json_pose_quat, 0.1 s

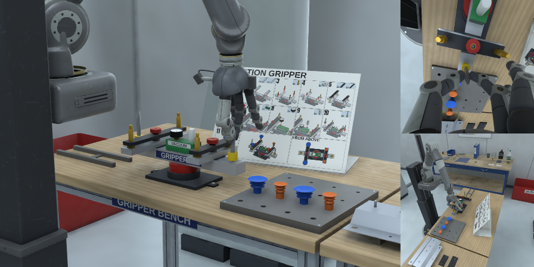R 471 -185 155, 7 1 -100, 99 13 7, 6, tips 0 -16 175, 30 94 177, 0 13 177, -30 103 173. Base. Camera -924 -1084 555, 79 57 -24, 58 -81 -1
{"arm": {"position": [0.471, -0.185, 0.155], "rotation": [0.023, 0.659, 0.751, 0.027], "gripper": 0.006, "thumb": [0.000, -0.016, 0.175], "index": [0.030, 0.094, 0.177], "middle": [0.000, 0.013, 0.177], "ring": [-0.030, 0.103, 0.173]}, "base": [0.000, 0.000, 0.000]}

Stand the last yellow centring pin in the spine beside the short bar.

{"arm": {"position": [0.471, -0.186, 0.154], "rotation": [0.024, 0.694, 0.719, 0.026], "gripper": 0.000, "thumb": [0.000, -0.003, 0.169], "middle": [0.000, -0.007, 0.168], "ring": [-0.030, 0.108, 0.170]}}
